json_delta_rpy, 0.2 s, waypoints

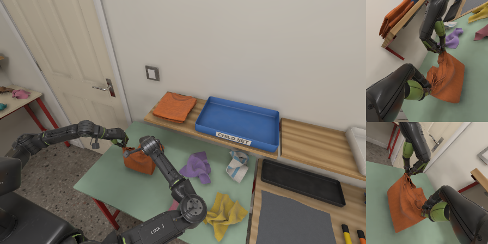R 537 -69 175, 13 7 -99, 70 71 14, 0, tips 15 39 126, 20 54 126, 4 53 127, -13 47 121, -27 49 110. L 525 71 172, 14 -6 -99, -74 66 -14, 0, tips 12 -41 125, 17 -52 126, 3 -50 125, -13 -47 122, -28 -49 109. Base. Camera 54 -475 923, 69 28 -67, 38 -93 0

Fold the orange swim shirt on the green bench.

{"right": {"position": {"x": 31.6, "y": 2.1, "z": -20.0}, "rotation": {"roll": -0.2, "pitch": 0.7, "yaw": -0.1}, "grip": 0.01, "thumb": {"thumb_x": 2.5, "thumb_y": 25.2, "thumb_z": -10.0}, "index": {"index_x": 0.1, "index_y": -14.2, "index_z": -5.0}, "middle": {"middle_x": 0.4, "middle_y": -9.9, "middle_z": -4.9}, "ring": {"ring_x": 0.1, "ring_y": 0.3, "ring_z": 0.4}, "little": {"little_x": 0.2, "little_y": 0.9, "little_z": 0.0}}, "left": {"position": {"x": 27.8, "y": 11.4, "z": -20.0}, "rotation": {"roll": 0.2, "pitch": 0.5, "yaw": 0.0}, "thumb": {"thumb_x": 5.9, "thumb_y": -25.0, "thumb_z": -10.4}, "index": {"index_x": 2.6, "index_y": 16.6, "index_z": -6.8}, "middle": {"middle_x": 0.9, "middle_y": 5.2, "middle_z": -2.5}, "ring": {"ring_x": 0.0, "ring_y": 0.2, "ring_z": -0.1}, "little": {"little_x": 0.1, "little_y": 0.0, "little_z": 0.0}}, "base": {"forward": -0.2, "left": 0.1, "turn_left": 0.0}}
